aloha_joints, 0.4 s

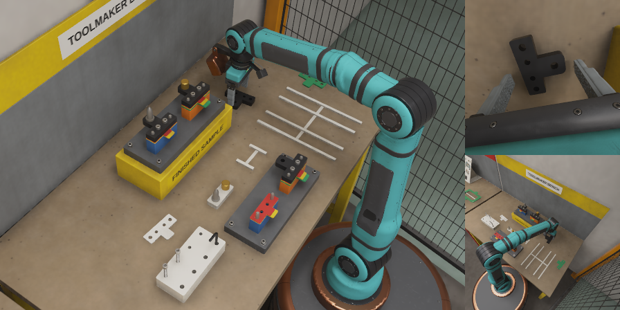R joints 23 1 106 0 73 -20, 610 -229 42, 0 0 -100, 5 100 0, 90. Camera 147 1043 1292, 22 -62 -76, -91 -41 7
[0.394, 0.014, 1.851, -0.002, 1.271, -0.343, 0.82]

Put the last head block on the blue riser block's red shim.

[0.395, 0.019, 1.866, -0.001, 1.251, -0.344, 0.82]
